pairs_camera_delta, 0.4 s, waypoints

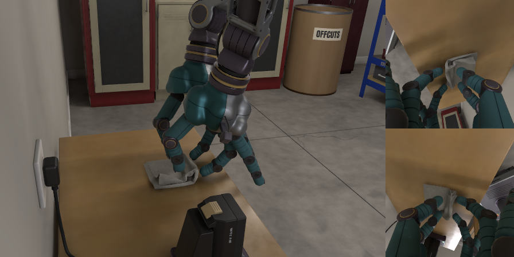R -23 56 1028, -18 97 17, 87 8 48, 40, tips 0 -35 232, 37 164 207, 0 33 235, -37 164 207. L 3 91 954, -30 79 53, -95 -18 -26, 40, tips 0 35 232, 37 -164 207, 0 -33 235, -37 -164 207. Camera 1389, 4 -90 -42

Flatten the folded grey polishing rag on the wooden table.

R: position x=-40 y=-112 z=-21 rotation rx=+3.5 ry=+6.9 rz=-10.5 grip=-1 thumb thumb_x=+0 thumb_y=+0 thumb_z=+0 index index_x=+0 index_y=+0 index_z=+1 middle middle_x=+0 middle_y=+0 middle_z=+0 ring ring_x=+0 ring_y=+0 ring_z=+0 | L: position x=-26 y=-82 z=-82 rotation rx=+3.6 ry=+6.6 rz=-10.5 grip=+1 thumb thumb_x=+0 thumb_y=+1 thumb_z=+0 index index_x=+0 index_y=+0 index_z=+0 middle middle_x=+0 middle_y=+0 middle_z=+0 ring ring_x=+0 ring_y=+0 ring_z=+0
